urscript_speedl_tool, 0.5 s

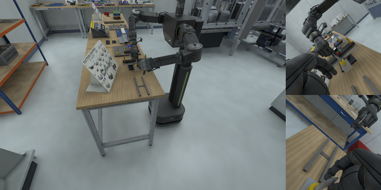R -47 558 1082, 2 100 0, 20 -1 -98, 0, tips 6 33 104, 21 45 106, 5 38 59, -8 35 52, -18 34 47. L 11 525 848, -8 94 33, 23 34 -91, 52, tips 13 -7 105, 20 -71 106, 6 -72 105, -9 -34 55, -18 -33 50. Base. Camera 1595, 1 67 74, 100 -2 0

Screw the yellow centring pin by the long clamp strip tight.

speedl(in_tool([0.000, 0.000, 0.000, 0.00, 0.00, 0.00]), a=5) # right
rq_move(255) # right
set_thumb([0.004, 0.000, -0.003]) # right
set_index([-0.005, 0.001, -0.002]) # right
set_middle([0.000, 0.000, 0.000]) # right
set_ring([0.000, 0.000, 0.000]) # right
set_little([0.000, 0.000, 0.000]) # right
speedl(in_tool([0.000, 0.000, 0.000, 0.00, 0.00, 0.00]), a=5) # left
rq_move(90) # left
set_thumb([0.000, 0.000, 0.000]) # left
set_index([0.000, 0.000, 0.000]) # left
set_middle([0.000, 0.000, 0.000]) # left
set_ring([0.000, 0.000, 0.000]) # left
set_little([0.000, 0.000, 0.000]) # left
set_base([0.000, 0.000, 0.000])
